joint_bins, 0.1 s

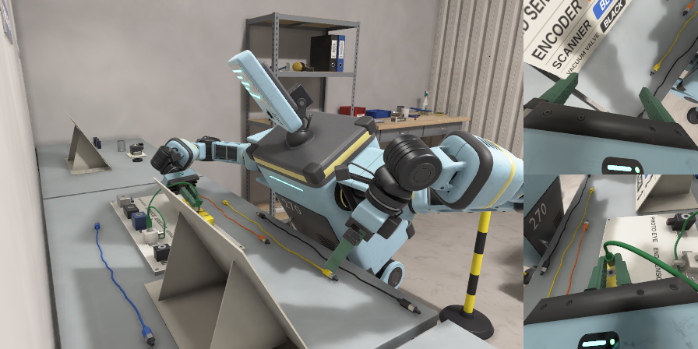R joints 108 77 -73 121 -38 69 -70, 378 -212 955, -22 82 -54, 96 26 1, 16. L joints 89 116 -35 127 -44 80 -44, 313 393 1035, 20 -43 -88, -90 -43 1, 110. Torso joints 327. Base. Camera 773 845 1354, -50 -82 -27, -86 52 1

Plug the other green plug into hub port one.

128 129 128 129 128 128 128 0 128 128 128 128 128 128 128 255 128 128 128 128
